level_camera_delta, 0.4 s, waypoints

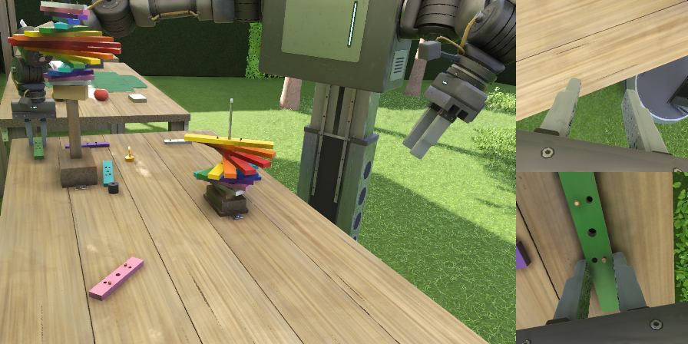R -624 407 1173, 0 100 0, -89 0 -46, 23. L 280 182 657, -42 91 4, 11 0 99, 42. Base. Camera 427, 3 36 93, 100 -9 0

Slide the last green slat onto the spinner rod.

R622403506474470482477 L500500500 B500500500
